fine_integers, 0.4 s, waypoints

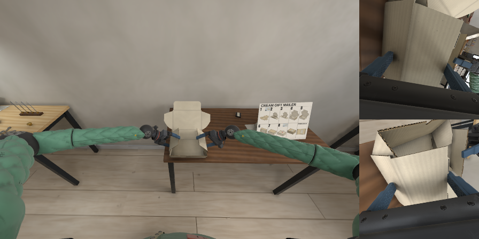R 667 -164 101, 14 75 -64, 0 65 76, 110. L 670 45 102, 14 -76 -64, -1 -64 76, 110. Base. Head 0 41. Camera 143 -1 776, 75 0 -66, 0 -100 0
66718,-16357,10076,957,27317,12647,11000,66957,4516,10205,22658,677,1653,11000,0,0,0,-2,7209

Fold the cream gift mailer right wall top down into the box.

66695,-15579,8785,818,27964,11169,11000,67026,3848,9040,23678,601,1668,10959,8,2,0,82,7219
